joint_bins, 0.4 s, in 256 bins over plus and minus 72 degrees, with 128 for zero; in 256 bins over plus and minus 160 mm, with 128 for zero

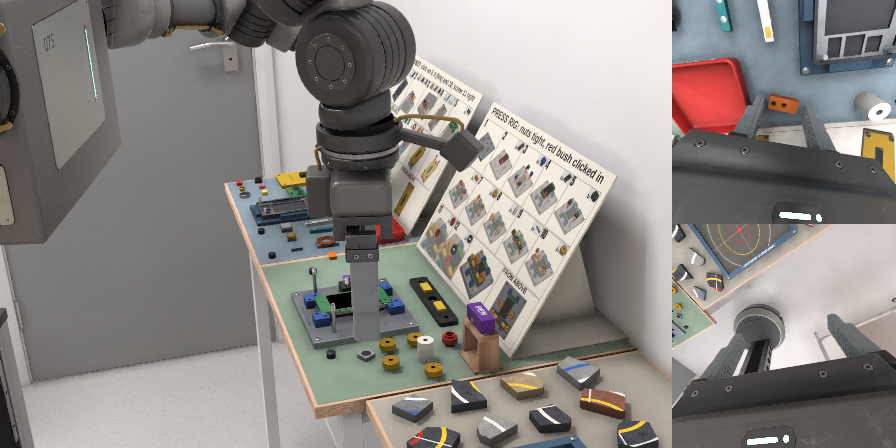R joints -38 141 31 110 -58 29 148, 487 -385 343, 0 0 -100, 0 -100 0, 110. L joints 79 58 -117 58 -55 13 93, 488 620 26, 1 0 -100, 6 100 0, 50. Torso joints 825. Base. Camera 495 -1078 699, -4 92 -39, 100 2 -5

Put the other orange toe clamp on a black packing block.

128 128 128 128 128 128 128 255 125 127 128 126 130 129 128 115 128 128 128 128
